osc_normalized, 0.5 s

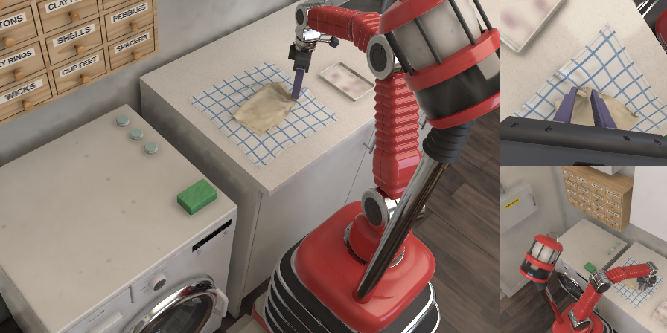R 528 -182 957, -6 6 -100, -59 80 8, 33. Camera -255 931 2120, 42 -50 -76, -69 -72 10

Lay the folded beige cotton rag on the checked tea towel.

[0.017, 0.033, 0.070, -0.100, -0.061, -0.392, 0.37]
